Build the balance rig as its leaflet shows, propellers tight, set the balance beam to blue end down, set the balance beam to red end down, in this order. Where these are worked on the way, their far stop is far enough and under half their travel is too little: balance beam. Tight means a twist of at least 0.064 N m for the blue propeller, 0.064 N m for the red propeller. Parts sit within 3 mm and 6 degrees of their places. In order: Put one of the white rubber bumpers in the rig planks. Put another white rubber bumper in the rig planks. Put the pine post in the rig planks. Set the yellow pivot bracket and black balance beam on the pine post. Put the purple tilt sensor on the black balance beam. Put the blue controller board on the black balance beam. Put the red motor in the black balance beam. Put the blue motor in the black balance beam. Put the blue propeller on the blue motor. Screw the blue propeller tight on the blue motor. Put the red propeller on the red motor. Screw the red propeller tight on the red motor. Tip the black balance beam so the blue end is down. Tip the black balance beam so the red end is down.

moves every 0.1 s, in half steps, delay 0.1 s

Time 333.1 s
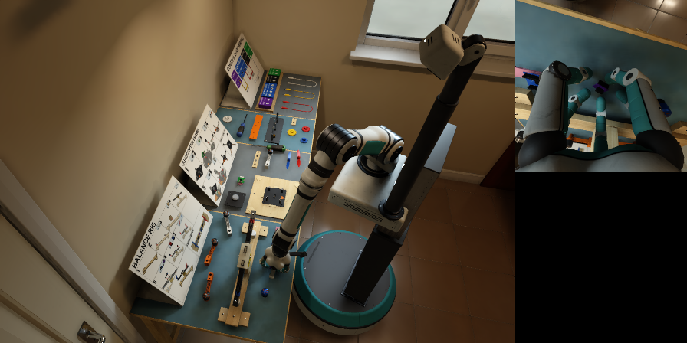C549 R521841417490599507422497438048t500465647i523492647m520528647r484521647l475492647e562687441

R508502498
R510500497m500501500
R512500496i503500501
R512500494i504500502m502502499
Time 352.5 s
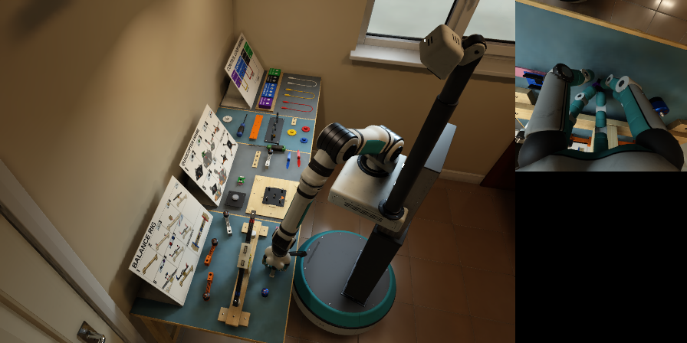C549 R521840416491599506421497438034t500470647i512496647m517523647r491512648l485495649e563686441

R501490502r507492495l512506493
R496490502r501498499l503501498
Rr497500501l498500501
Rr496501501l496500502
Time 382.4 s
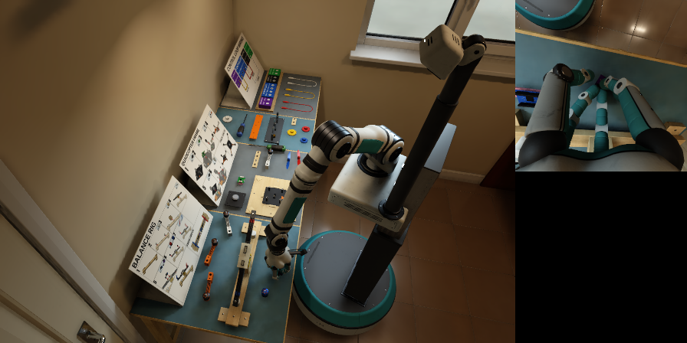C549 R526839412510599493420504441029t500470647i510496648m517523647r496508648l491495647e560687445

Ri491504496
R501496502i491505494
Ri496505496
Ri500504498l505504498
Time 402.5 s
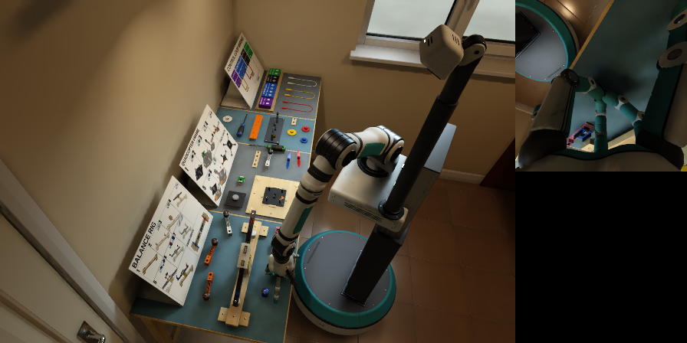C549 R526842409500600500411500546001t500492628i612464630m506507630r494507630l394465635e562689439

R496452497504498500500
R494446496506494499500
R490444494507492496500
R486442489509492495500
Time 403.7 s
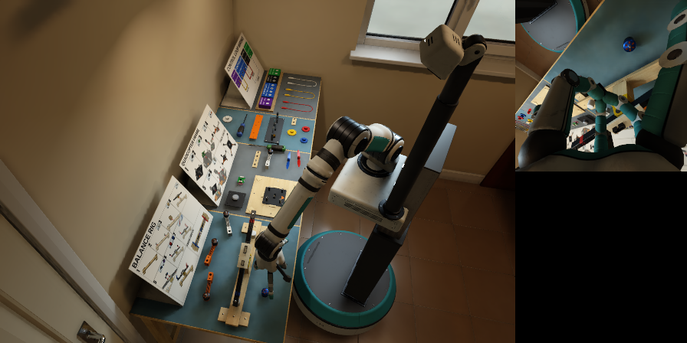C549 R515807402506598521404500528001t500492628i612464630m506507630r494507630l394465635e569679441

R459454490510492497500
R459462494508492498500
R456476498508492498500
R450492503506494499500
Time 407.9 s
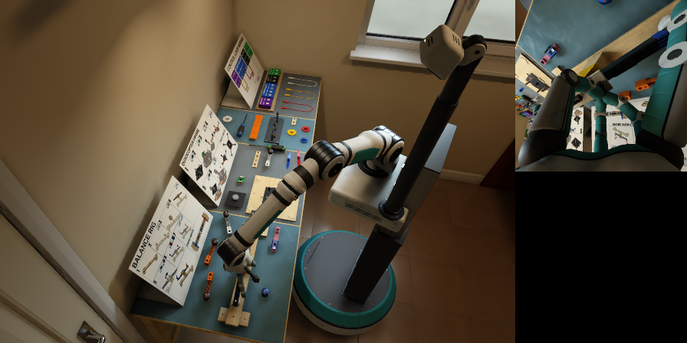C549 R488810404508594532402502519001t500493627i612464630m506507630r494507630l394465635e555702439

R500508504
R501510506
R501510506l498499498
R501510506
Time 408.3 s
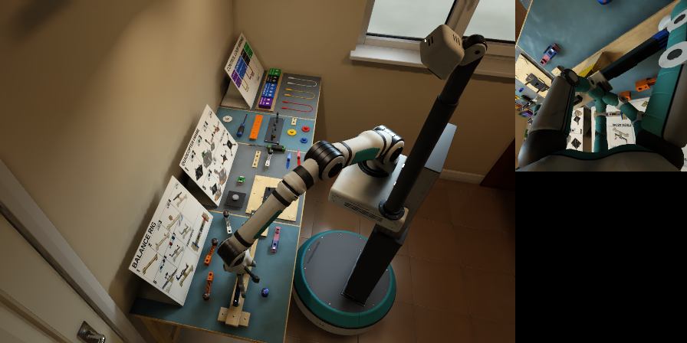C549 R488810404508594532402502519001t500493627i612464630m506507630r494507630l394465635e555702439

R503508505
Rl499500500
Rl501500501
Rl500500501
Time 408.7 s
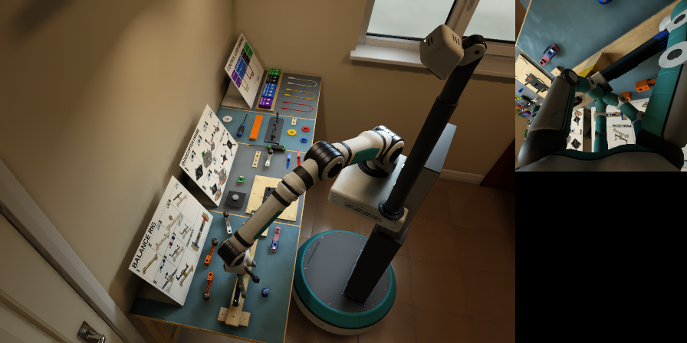C549 R488811404508594532402502519001t500493627i612464630m506507630r494507630l392465633e554702439

hold
R501508506
R502510508
hold
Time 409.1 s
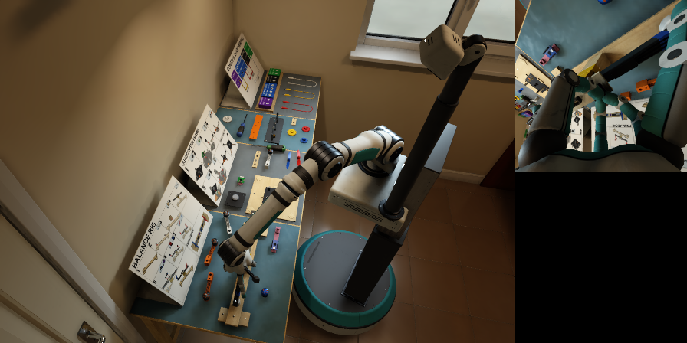C549 R488811404508594532402502519001t500493627i612464630m506507630r494507630l393465635e554702439

R502512508
R502514508
R502516508
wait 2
R502512508
R501510506
R500506504
R500502504
R499498503
R501496502
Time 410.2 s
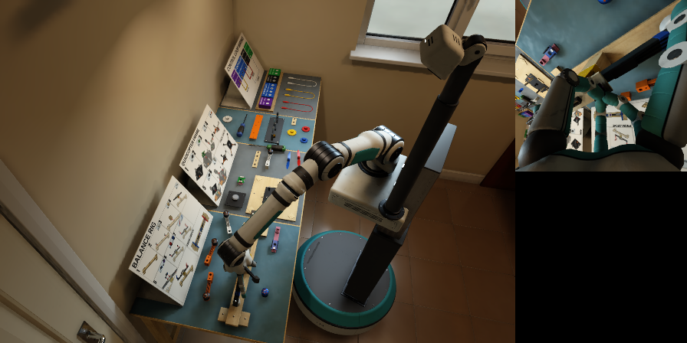C549 R488811404508594532402502519001t500492627i612464630m506507630r494507630l394465635e554702439

R501496502
hold
hold
Rt500505497m496495495r504495495
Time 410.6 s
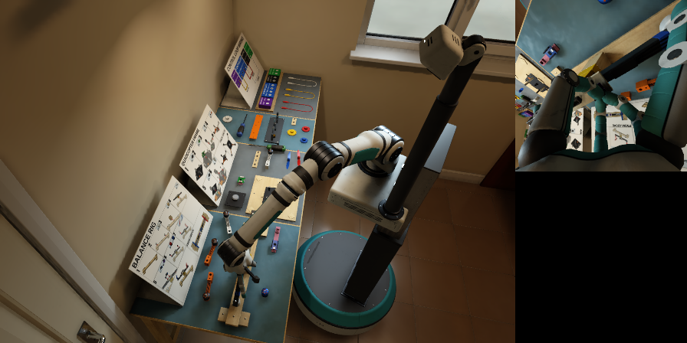C549 R488811404508594532402502519001t500492627i612464630m506507630r494507630l394465635e555702439

Rt500500499m500499500r500499500l499500500
Rt500499500m500501500r500501500
Rm501501500r499501500
Rt500499500m501502500r499502500l500500501
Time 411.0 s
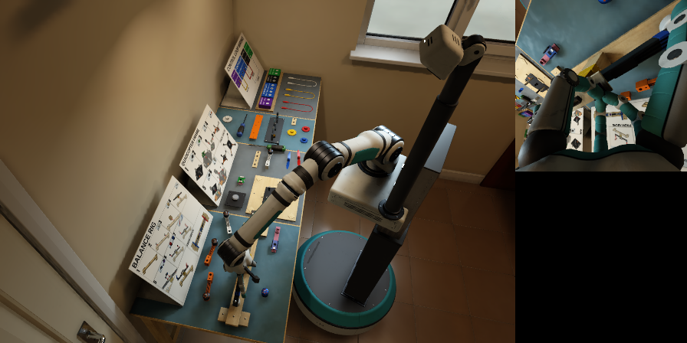C549 R488811404508594532402502518002t500491628i612464630m506507630r494507630l394465635e555702439

Rt500498500l502500502
Rt500494501m503504500r498504500l501500501
Rt500487503i501500500m505508501r495508501l497499497
Rt500481504m507511502r493511502l494499495
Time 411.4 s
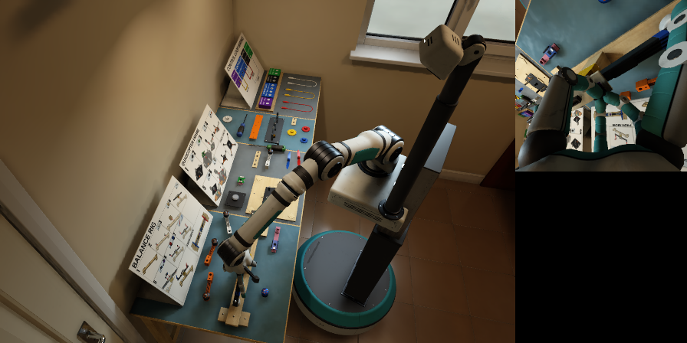C549 R487811405508594532402502518007t500489628i612464630m508509630r493509630l395465636e554702439

Rt500478504m508512502r492512502l496499496
Rt500477505m507512502r492512502l496499497
Rt500486504l496499496
Rt500500501m503505501l496499496
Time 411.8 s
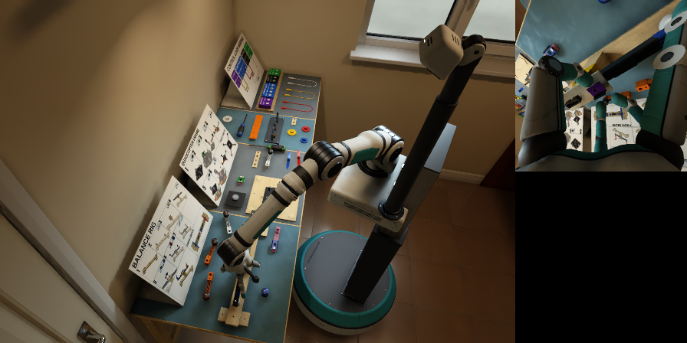C549 R487811405508594532402502519043t500465632i613464629m516521632r484521632l392465634e554702439

Rt500507500
Rt500507499
R503496501l494498494
R502492499
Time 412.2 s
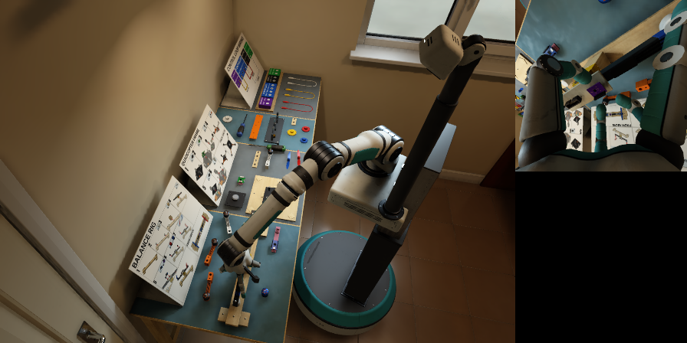C549 R487811405508594532402502519050t500466634i613464630m519526633r481526633l392465634e554702439

R502490499t500501500
R501488497l496499496
R502484495i500499500l496499496
R501480493
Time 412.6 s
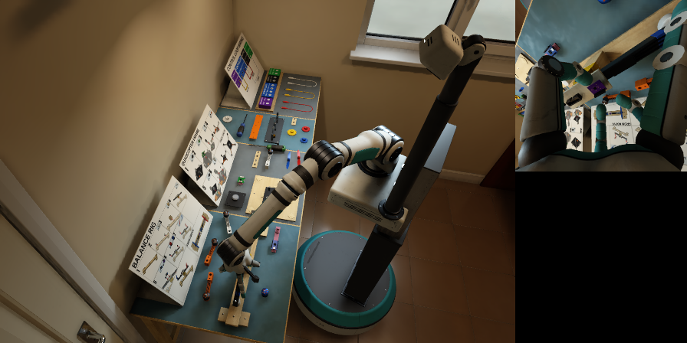C549 R487809404508594532402502519049t500467633i613464630m519526633r481526633l390465632e555702439

R501474493
R502474495
R502476495i501500499
R502478495
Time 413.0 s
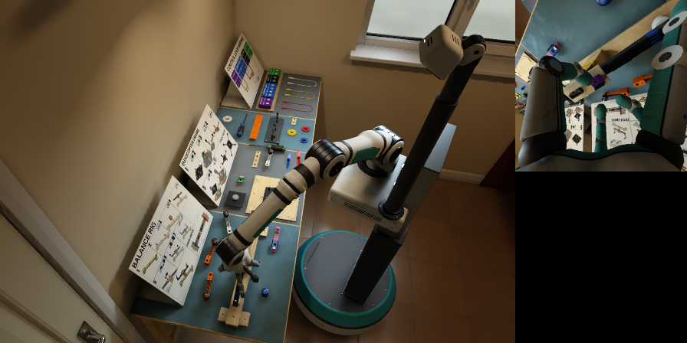C549 R487804402508594532402502519049t500468633i612463630m519526633r481526633l390465632e555700438

R502482495
R502486499l496498496
R503492501
hold
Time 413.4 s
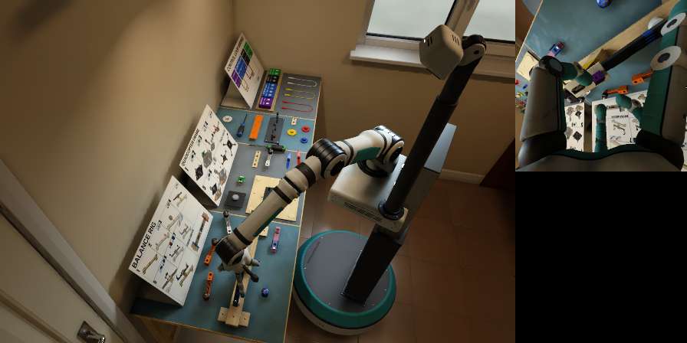C549 R487801401508594532402502518049t500468633i611464631m519526633r481526633l390465632e556699438

Rl498499498
hold
Rt500498502m502502502r498502502
Rt500486510m509512510r491512510
Rt500467515m521528516r479529516
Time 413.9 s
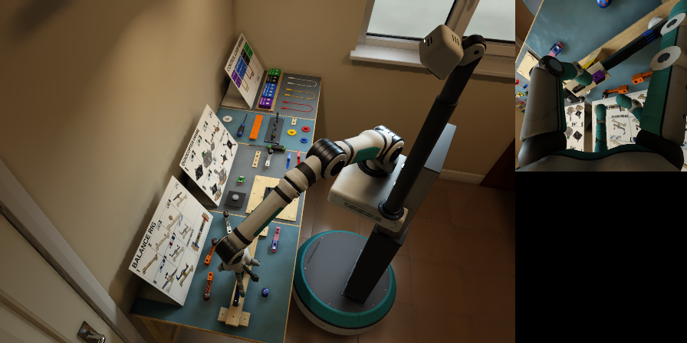C549 R487801401508594532402502519052t500466634i611464631m520527634r480527634l387463629e556699438

Rt500451511m529540511r471540511
Rt500458504m525535503r475535503
Rt500474498
hold
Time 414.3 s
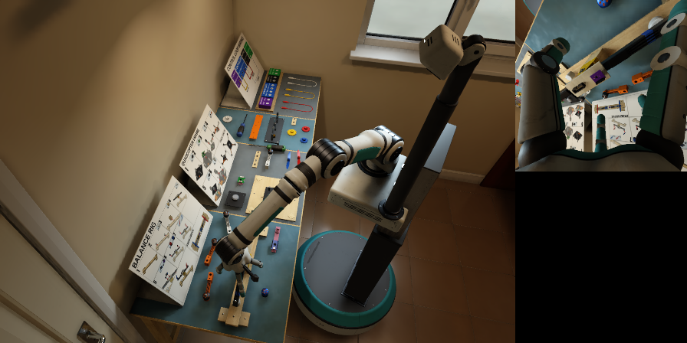C549 R487801401508594532402502519152t500416648i611464631m549568648r451568648l387463629e556699438

Rm502503499
Rt500498500
R504496503t500509500m498498500r502498500
R506492508498500501500t500515500m496494500r504495500
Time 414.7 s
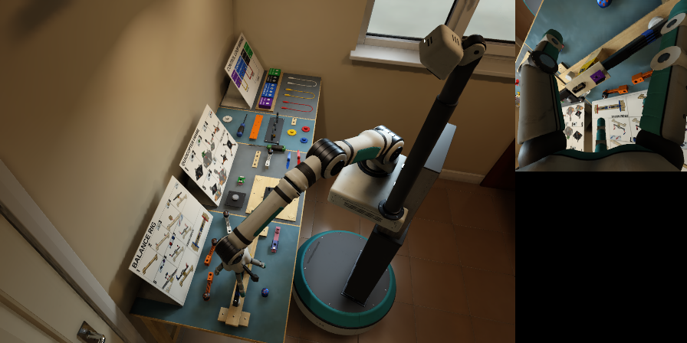C549 R487801401508594532402502518158t500410647i611464631m553573647r448572647l387463629e556699438

R509488513496500502500t500511499m494492500r505492500
R514484518495500503500t500507499m494492500r506491500
R514482520494500501500t500505500m494492500r506491500
R518480522494502501500t500505500m494491500r506491500
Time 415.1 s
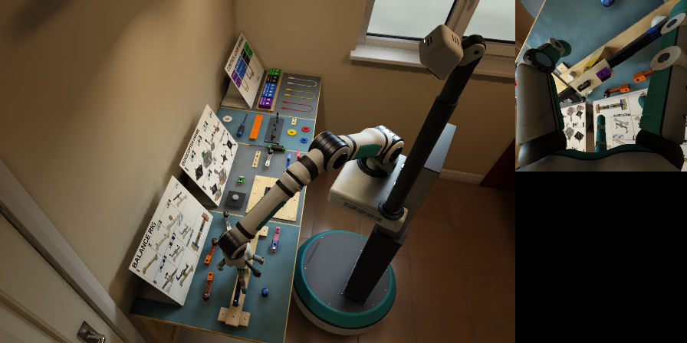C549 R489798404506595529402501518138t500425646i611464631m546563647r454563647l387463629e558694441

R518480522492502502500t500505500m494491500r506491500
R517478525492500502500t500505500m494491500r507491500
R517478525492500502500t500506500m493491500r507491500
R516478523492500502500t500507500m493491500r507491500
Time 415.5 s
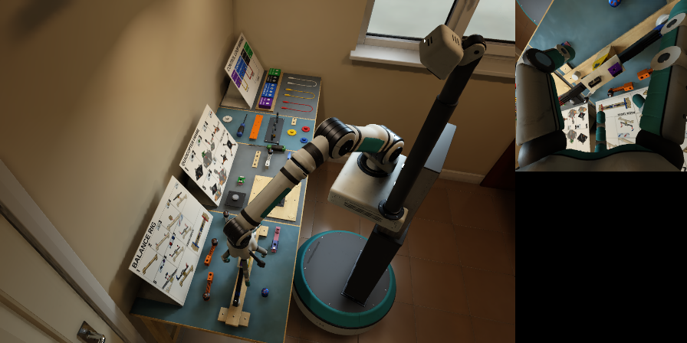C549 R492794409506597523402501519117t500431647i611464631m538553647r462552647l387463629e561684445

R517480525492500502500t500507500m493491500r507491500
R516488528492500502500t500508500m493491500r507491500
R516494532492500502500t500508500m493490500r507490500
R518494536492500502500t500508500m493490500r507490500
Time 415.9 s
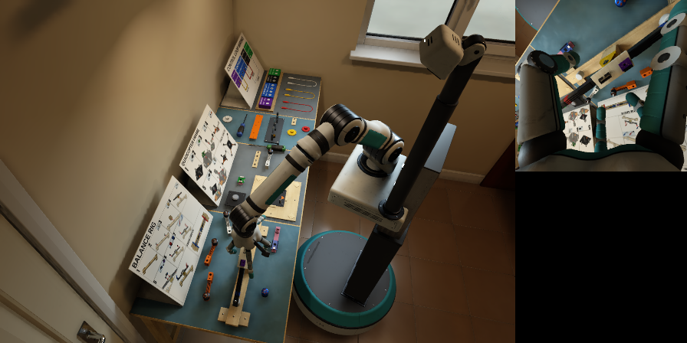C549 R495791414504598517402501519093t500440647i611464631m530542647r470542647l387463629e565676451

R518492536490502503500t500509500m493490500r507490500
R515492535490502503500t500510500m493490500r507491500
R515494535492500502500t500511500m497495500r503495500
R515494535492500502500t500511500m497496500r502496500
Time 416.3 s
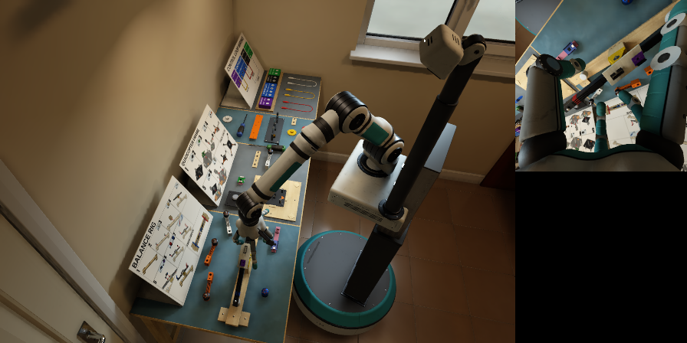C549 R498790421502599510402500519067t500452647i611464631m522531647r478531647l387463629e568669457

R515494535492500502500t500511500
R517494534492500502500t500504498i501500499m496495498r504495498l501501501
R516494532492500502500t500501500i502500498m500499500r501500500
R514498531492500502500t500502500
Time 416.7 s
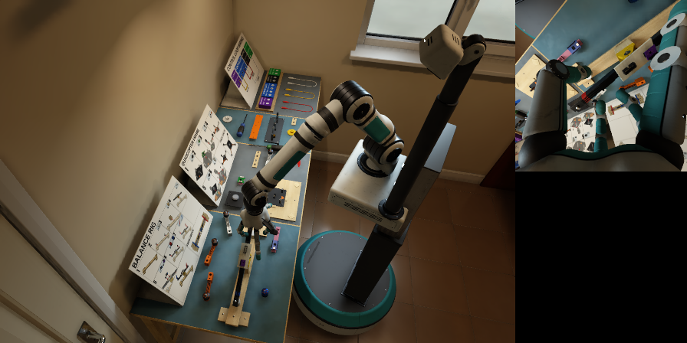C549 R501790429501600504402500519054t500462646i611464631m519527646r480527646l388463629e572664463

R511502530494500501500t500504499i502499498m499498499r502498499
R508508529t500499500m501501500r499501500l499499499
R507514528t500501500
R506514521t500501501i502499498
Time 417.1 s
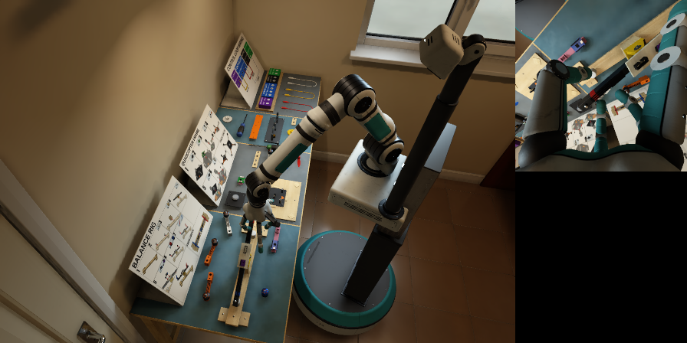C549 R503791435500600500402500519053t500463646i611464631m520527646r481527646l387463629e574661467

R506512517
R506508512
R505504509
hold
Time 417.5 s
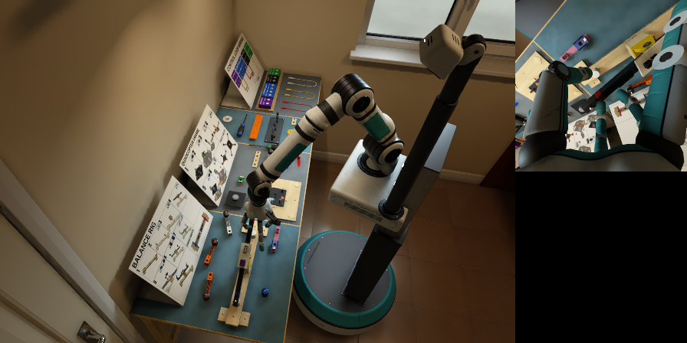C549 R504794438500600500402500519054t500465646i612463629m521528646r479528646l387463629e573662468

hold
hold
R503506501
R503514501
R504520503
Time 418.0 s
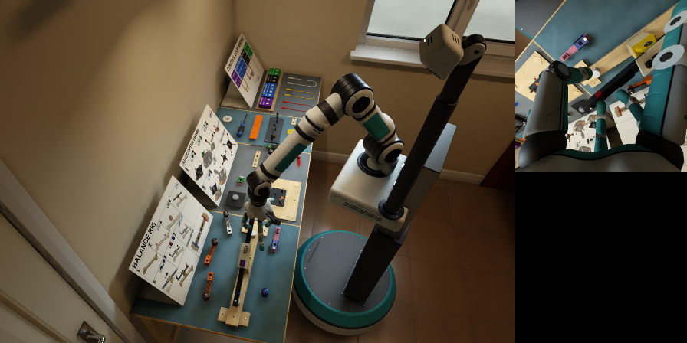C549 R504794439500600500402500519054t500465646i613463629m521528646r479528646l387463629e573662468

R504522503
R504526503
R504528503
R503530501
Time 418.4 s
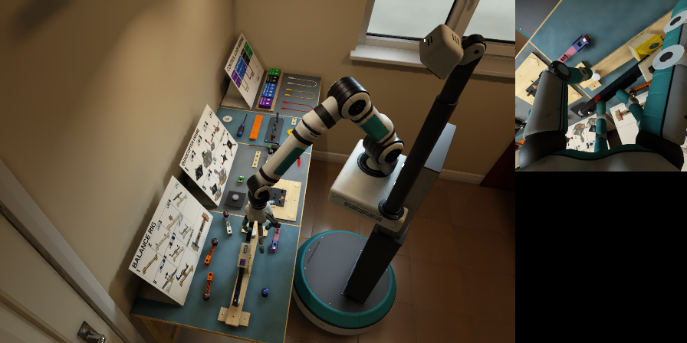C549 R504800439500600500402500519054t500465646i613463629m521528646r479528646l387463629e570664467

R502530499
R503530501
R503528501
R503528501
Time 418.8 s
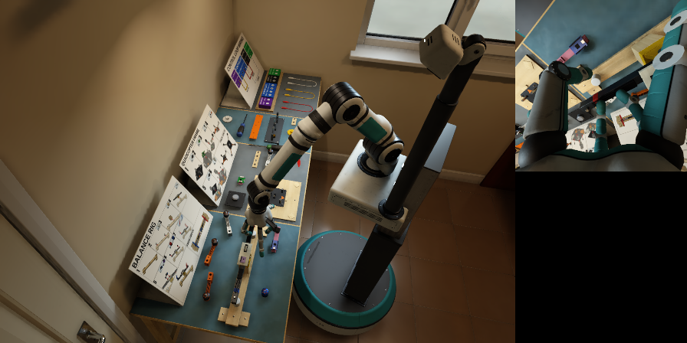C549 R504807439500600500402500519054t500465646i613463629m521528646r479528646l387463629e566668465

R500526500
R501522502
R504518503
R503516501
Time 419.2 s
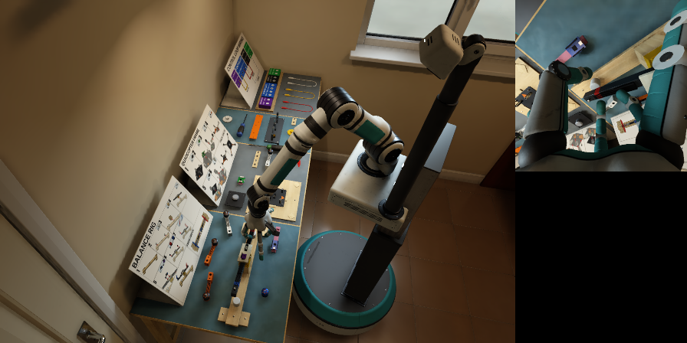C549 R504813439500600500402500519054t500465646i613463629m521528646r479528646l387463629e563671464

R502514499
R504516500
R505518502m502503502
Rm504504504
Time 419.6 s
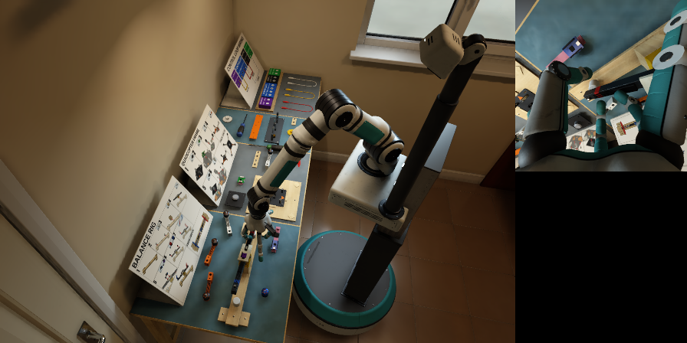C549 R503816439499600500402499519051t500465646i613463629m517525644r479528646l387463629e562672463

Rm506506505
Rm508507506
Rm509508507
Rt500498500m512511507r499501500
R509502500m513512507
R512494501m514513507r499501500
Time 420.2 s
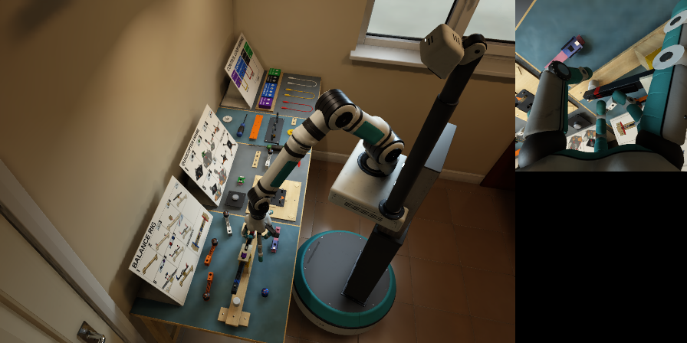C549 R503816439498600499402498520050t500465646i613463629m516524643r479528646l387463629e562672463

R517492503m515513506
R526490502m515512505
R538498505m514509503
R548508507m510504501
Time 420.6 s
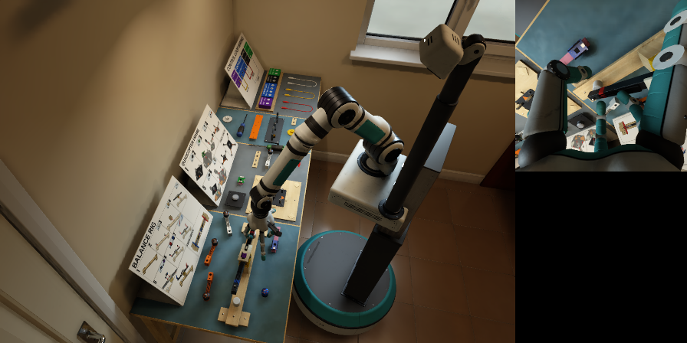C549 R507814439499600500402499520060t500463646i613463629m522535649r479529646l387463629e564670464

R549516509m503500499
R543524510m493493497
R533534508m491492497
R527542504m492494497
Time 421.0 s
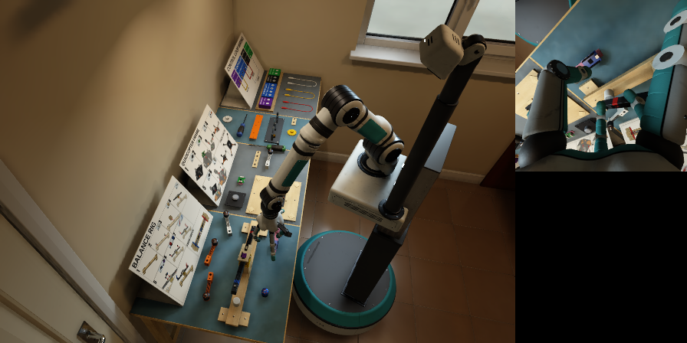C549 R516818441500600500402500519064t500463646i613463629m530536649r478529646l387463629e566669463

R526546502
R522544504
R515540503m499499500
R508534503
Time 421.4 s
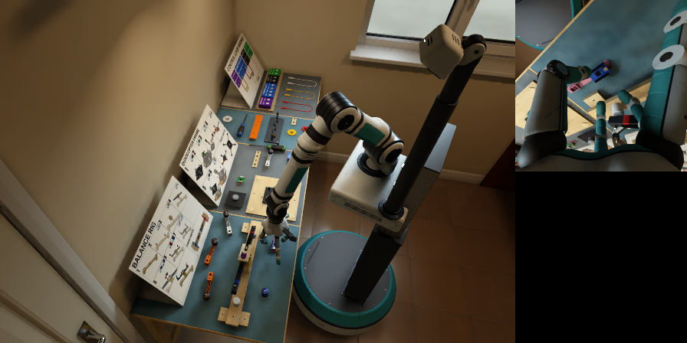C549 R522828441500600500402500519058t500463646i613463629m522530646r478529646l387463629e562673460

R504526503
R503518501
R503508501
hold
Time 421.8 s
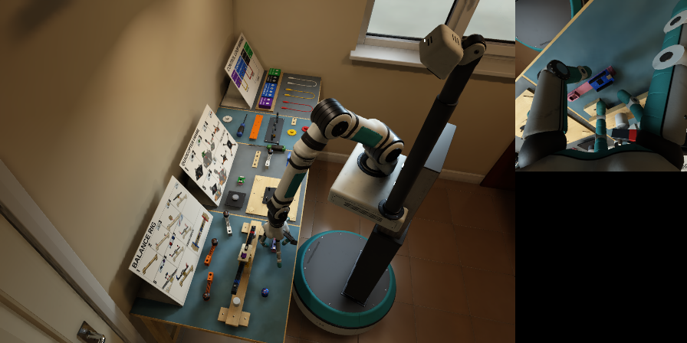C549 R522834442500600500402500519058t500463646i613463629m522530647r478529646l387463629e559678459

hold
R501500502
R501502502
R501506502
R501508502
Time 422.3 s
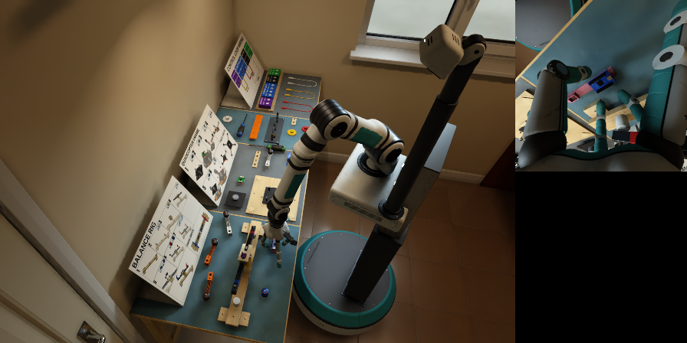C549 R522835442500600500402500519058t500463646i613463629m522530647r478529646l387463629e558678459

R501510502
R502510504
R504510503
R503508501
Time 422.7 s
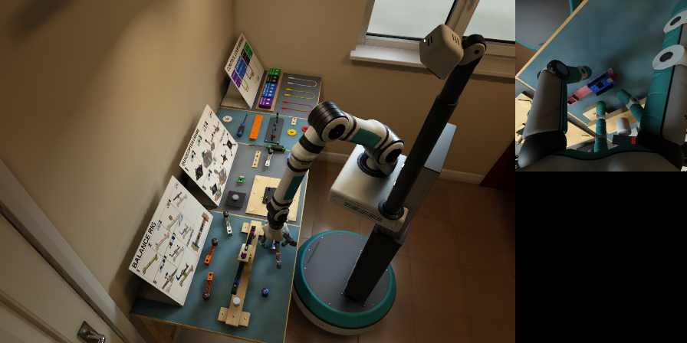C549 R522838442500600500402500519058t500463646i613463629m522530647r478529646l387463629e557680458

R502506499
hold
R503500501
hold
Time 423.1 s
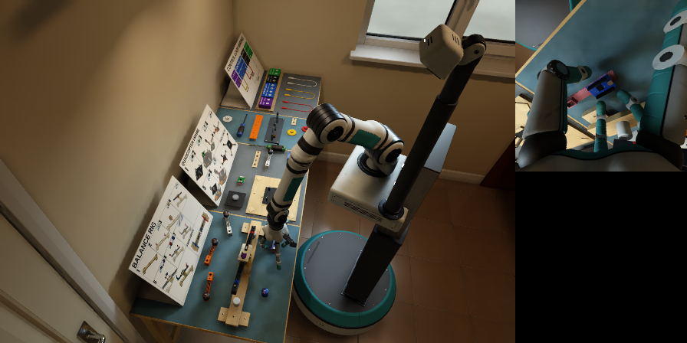C549 R522839442500600500402500519058t500463646i613463629m522530647r478529646l387463629e556681458

hold
Rt500501500m499499500r501499500
Rt500505500m497496500r503496500
hold
Rt500505500m497496500r503496500
Rt500505500m497496500r503496500
Rt500505500m497496500r503496500
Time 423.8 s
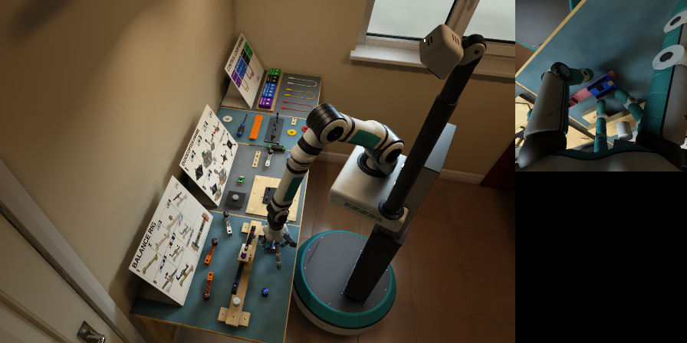C549 R522839442500600500402500519048t500468646i613463629m519526647r481526646l387463629e556681458

Rt500505500m497496500r503496500
Rt500505500m497496500r503496500
Rt500505500m497496500r503496500
Rt500505500m497496500r503496500
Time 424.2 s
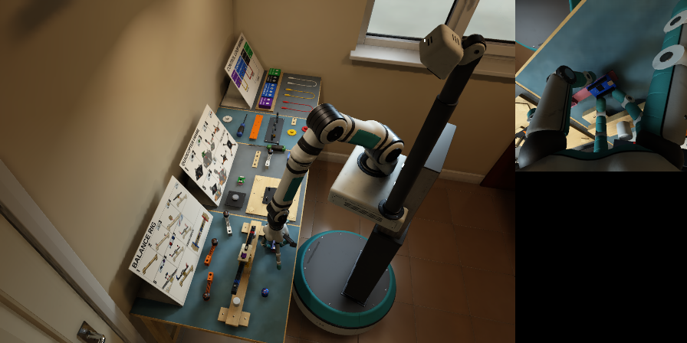C549 R522839442500600500402500519037t500474646i613463629m516522647r484521647l387463629e556681458

Rt500505500m497496500r503496500
Rt500505500m497496500r503496500
Rt500501499m499499499r501499499
Rt500511493i499501501m494491494r506491494l502501502
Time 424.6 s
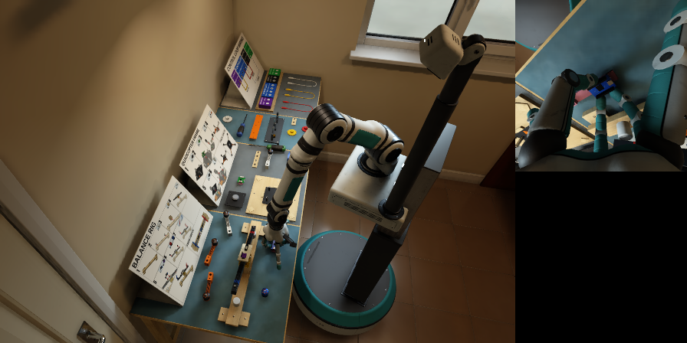C549 R522839442500600500402500519028t500479647i613463629m513518648r487518647l387463629e556681458

Rt500521486i496502504m488484488r512484488l505502504
Rt500528481i493503506m485479484r515479484l507503506
Rt500526482i492502506l506502505
Rt500525483i505498495m488480486r512480486l497499496
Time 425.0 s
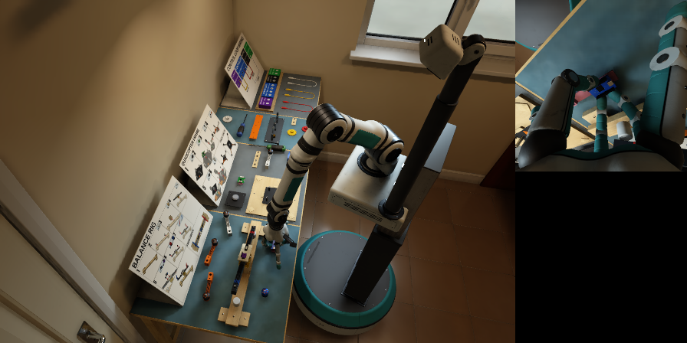C549 R522839442500600500402500519023t500481645i607466634m511517645r490517645l392465634e556681458

Ri505498495
hold
Ri502499497
hold
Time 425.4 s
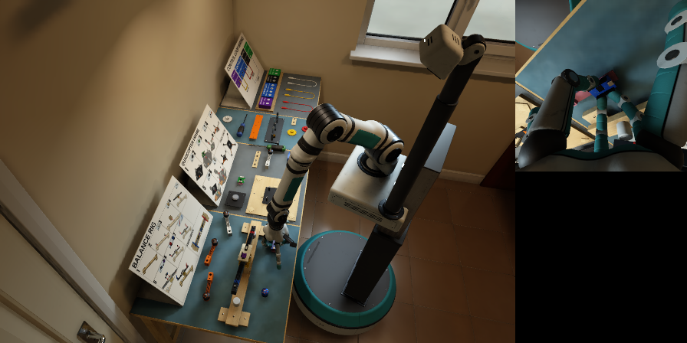C549 R522839442500600500402500519023t500481645i610464631m511517645r490517645l390464630e556681458

hold
Rr511480487
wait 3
R503496501
R502492499
R502490499
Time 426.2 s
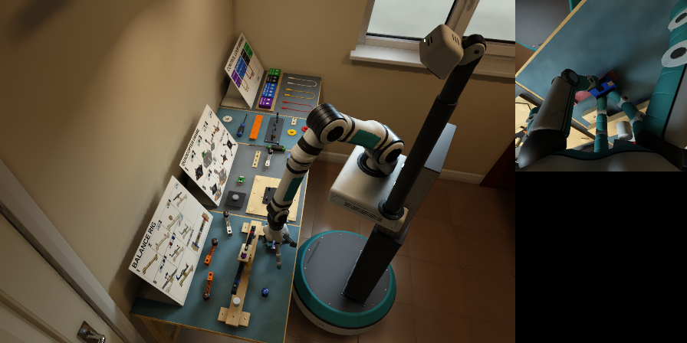C549 R522839442500600500402500519023t500481645i611464630m511517645r490517645l390464630e556681458

R503488501
R503484501
R503482501
R503482501
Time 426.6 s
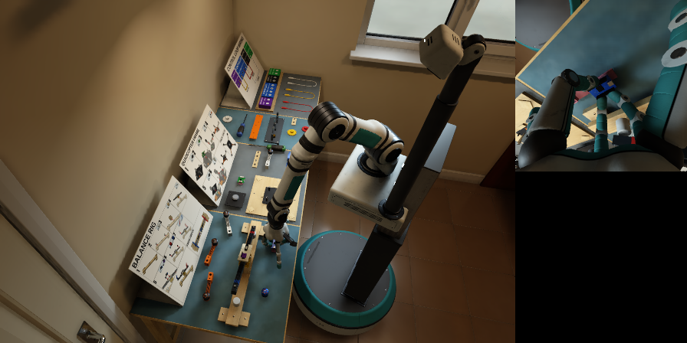C549 R522837442500600500402500519023t500481645i611464630m511517645r490517645l390464630e557679458

R503482501
R501482502
R501484502
R503490501
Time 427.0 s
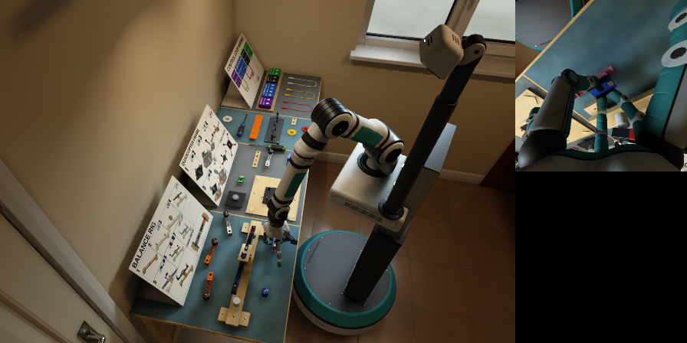C549 R522833442500600500402500519023t500481645i611464630m511517645r490517645l390464630e559677459

hold
hold
hold
R500488500
